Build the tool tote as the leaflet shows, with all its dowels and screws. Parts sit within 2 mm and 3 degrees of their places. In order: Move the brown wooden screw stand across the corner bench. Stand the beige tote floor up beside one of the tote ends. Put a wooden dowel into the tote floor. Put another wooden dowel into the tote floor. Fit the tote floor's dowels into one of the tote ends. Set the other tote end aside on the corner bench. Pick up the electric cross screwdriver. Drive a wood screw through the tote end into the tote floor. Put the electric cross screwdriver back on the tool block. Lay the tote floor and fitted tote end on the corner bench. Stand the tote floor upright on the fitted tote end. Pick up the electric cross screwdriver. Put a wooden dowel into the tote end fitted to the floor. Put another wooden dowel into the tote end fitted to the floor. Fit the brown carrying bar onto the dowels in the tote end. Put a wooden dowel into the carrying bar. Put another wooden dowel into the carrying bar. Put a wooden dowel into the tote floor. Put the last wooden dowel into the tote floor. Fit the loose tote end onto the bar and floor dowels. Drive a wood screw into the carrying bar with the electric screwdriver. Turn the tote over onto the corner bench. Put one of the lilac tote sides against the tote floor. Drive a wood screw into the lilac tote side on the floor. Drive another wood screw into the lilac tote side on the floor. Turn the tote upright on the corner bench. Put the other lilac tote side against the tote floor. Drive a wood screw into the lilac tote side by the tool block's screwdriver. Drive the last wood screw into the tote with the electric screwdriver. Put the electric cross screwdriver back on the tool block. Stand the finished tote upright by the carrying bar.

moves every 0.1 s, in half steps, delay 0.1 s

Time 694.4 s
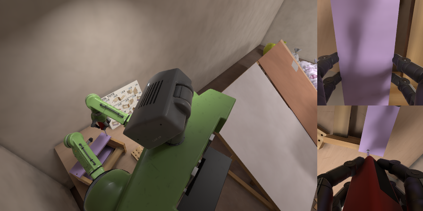C547 R407709396495600506401494512018t523485644i518518646m482514645r482483645e480668369 L387743352500600502591501459078t519540647i518446648m482447647r482541646e441697299

hold
hold
hold
R504528498
hold
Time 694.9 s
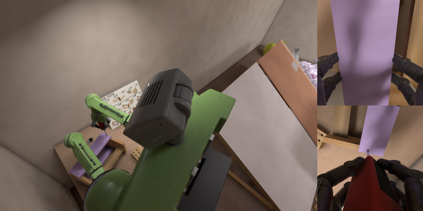C547 R407709396495600506401494512018t523485644i518518646m482515645r482483645e480668369 L387743352500600502591501459078t519540647i518446648m482447647r482541646e441697299

R502528498
hold
hold
R502528498
hold
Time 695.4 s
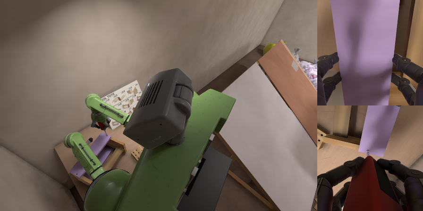C547 R407709396495600506401494512018t523485644i518518646m482515645r482483645e480668369 L387743352500600502591501459078t519540647i518446648m482447647r482541646e441697299

hold
R504530498
hold
hold
R504530500
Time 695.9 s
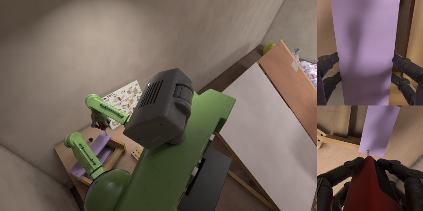C547 R407709396495600506401494512018t522485644i518518646m482515645r482483645e480668369 L387743352500600502591501459078t519540647i518446648m482447647r482541646e441697299

hold
hold
R504530498
R504532498
hold
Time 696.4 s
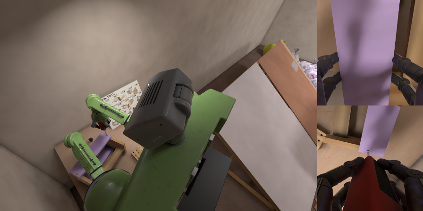C547 R407710396494600506401494512018t522485645i518518646m482515645r482483645e481668369 L387743352500600502591501459078t519540647i518446648m482447647r482541646e441697299

hold
hold
hold
R504532500
hold
